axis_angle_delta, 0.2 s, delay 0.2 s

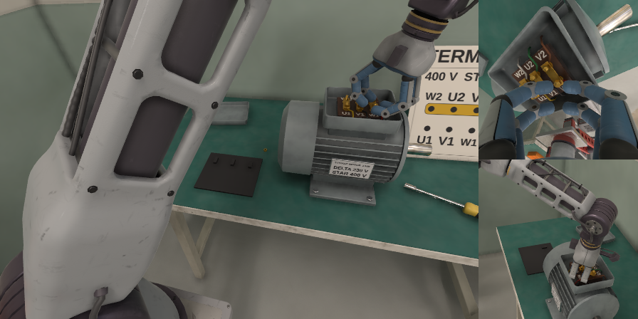R 790 -346 233, -1 23 -97, -56 -80 -19, 12, tips 19 -14 130, 18 14 130, -18 14 131, -18 -14 131. Base. Camera 275 -215 535, 70 23 -68, 25 -96 -7

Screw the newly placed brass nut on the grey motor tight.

position: -0.3 -1.4 -0.1; rotation: -0.02 0.00 1.00 46.0; gripper: 1.3; thumb: 0.0 0.0 0.0; index: 0.0 0.0 0.0; middle: 0.0 0.0 0.0; ring: 0.0 0.0 0.0
base: 0.0 0.0 0.0
